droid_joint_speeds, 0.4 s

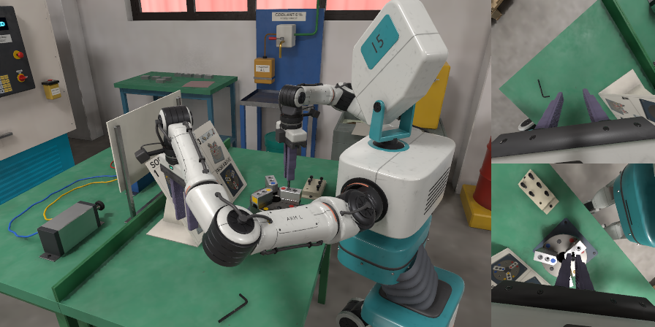R joints 112 5 -80 93 113 -100 -148, 350 44 175, 0 0 -100, -86 51 0, 11. L joints 136 74 -107 97 106 -115 -75, 380 440 198, 0 0 -100, 99 -16 0, 50. Torso joints 279. Base. Camera -234 885 697, 61 -67 -42, -74 -67 -2

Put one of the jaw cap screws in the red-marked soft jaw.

[-0.03, 0.01, -0.04, 0.05, -0.03, 0.05, 0.02, 1.00, 0.00, 0.00, 0.00, 0.00, 0.00, 0.00, 0.00, 0.61, 0.001, 0.000, 0.000, 0.000]
